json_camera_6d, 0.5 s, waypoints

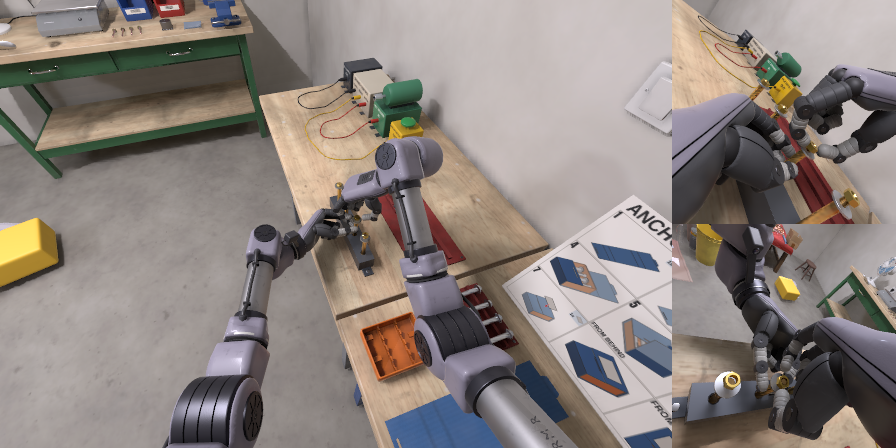R 50 -13 724, 1 61 79, -97 -20 17, 11, tips 15 28 108, 23 65 109, 5 43 74, -11 40 66, -27 38 59. L 41 5 743, 99 8 14, 3 78 -62, 4, tips 15 -37 124, 21 -56 125, 5 -55 125, -12 -43 56, -28 -41 51. Base. Head -16 52. Camera 1457, 0 -62 -78
{"right": {"position": [0.050, -0.013, 0.724], "rotation": [-0.259, 0.764, -0.591, -0.966, -0.199, 0.166], "gripper": 0.011, "thumb": [0.015, 0.028, 0.108], "index": [0.023, 0.065, 0.109], "middle": [0.005, 0.043, 0.074], "ring": [-0.011, 0.040, 0.066], "little": [-0.027, 0.038, 0.059]}, "left": {"position": [0.041, 0.005, 0.743], "rotation": [0.159, -0.615, -0.772, 0.025, 0.784, -0.620], "gripper": 0.004, "thumb": [0.015, -0.037, 0.124], "index": [0.021, -0.056, 0.125], "middle": [0.005, -0.055, 0.125], "ring": [-0.012, -0.043, 0.056], "little": [-0.028, -0.041, 0.051]}, "base": [0.000, 0.000, 0.000], "head": [-0.273, 0.902]}

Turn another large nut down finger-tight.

{"right": {"position": [0.048, -0.014, 0.723], "rotation": [0.211, 0.763, -0.610, -0.977, 0.165, -0.132], "gripper": 0.012, "thumb": [0.015, 0.028, 0.108], "index": [0.023, 0.065, 0.109], "middle": [0.005, 0.043, 0.074], "ring": [-0.011, 0.040, 0.066], "little": [-0.027, 0.038, 0.059]}, "left": {"position": [0.042, 0.006, 0.743], "rotation": [0.158, -0.617, -0.771, 0.023, 0.783, -0.622], "gripper": 0.000, "thumb": [0.018, -0.054, 0.118], "index": [0.021, -0.050, 0.122], "middle": [0.005, -0.045, 0.119], "ring": [-0.012, -0.043, 0.056], "little": [-0.028, -0.041, 0.051]}, "base": [0.000, 0.000, 0.000], "head": [-0.274, 0.902]}
